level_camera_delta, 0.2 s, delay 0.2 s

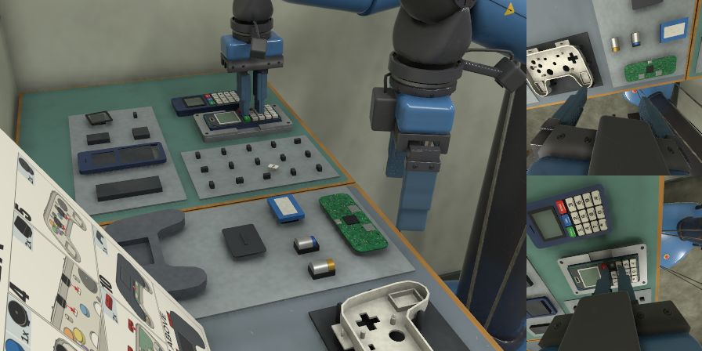R -15 415 926, 0 100 0, 95 0 31, 16. L 158 338 532, 0 100 0, 8 0 100, 94. Camera 448, 1 51 86, 100 -1 0

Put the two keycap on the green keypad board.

R493496500500500500500 L500500500
